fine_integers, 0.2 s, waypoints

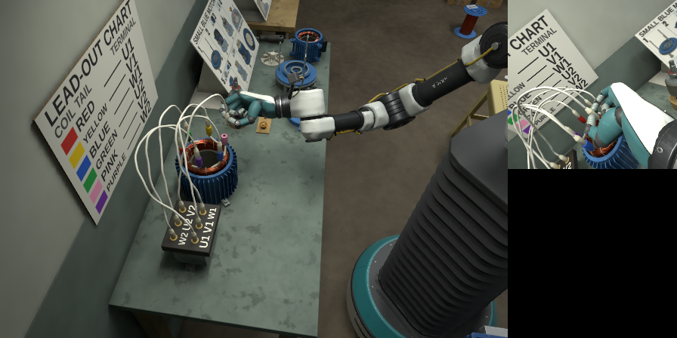R 609 -458 236, 96 14 -26, 16 -99 6, 1, tips 17 35 106, 19 56 108, 6 45 63, -10 43 56, -22 42 51. Base. Camera 888 214 911, -31 -56 -77, -88 48 0
60947,-45773,23591,-24323,-2528,-18821,85,1739,3485,10584,1869,5647,10773,619,4493,6319,-982,4314,5618,-2178,4196,5123,0,0,0

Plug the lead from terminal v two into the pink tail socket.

61979,-46034,23165,-23531,-1977,-19236,0,1796,4033,10326,1971,5110,10466,619,4495,6310,-991,4310,5627,-2140,4169,5177,-7,-8,-2
